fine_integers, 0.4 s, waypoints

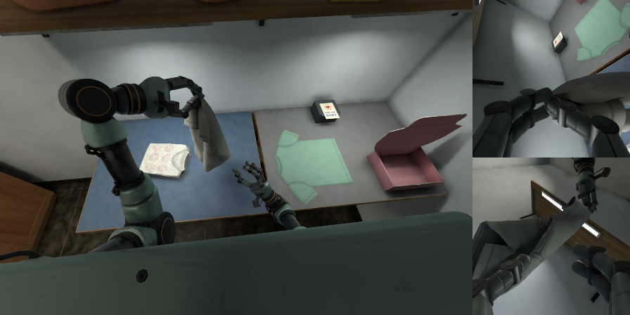R 416 -60 1003, 53 63 58, -16 -59 79, 50, tips 0 -34 145, 12 33 146, -12 33 146. L 505 57 1281, 50 -70 -51, -51 24 -83, 0, tips 0 3 142, 12 -7 145, -12 -7 145. Base. Camera 119 -7 1630, 49 -5 -87, -11 -99 0
41618,-6004,100339,5970,11463,24315,4976,0,-3404,14537,1151,3281,14643,-1152,3282,14643,50473,5687,128073,-11316,23294,-14525,0,0,334,14188,1152,-699,14482,-1151,-742,14465,0,0,0

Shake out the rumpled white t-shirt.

41612,-6004,100340,5975,11474,24322,4997,0,-3403,14542,1152,3312,14648,-1152,3312,14648,50308,5699,128183,-11314,23292,-14526,0,0,-1273,13253,1152,779,13759,-1151,849,13667,-13,-1,0
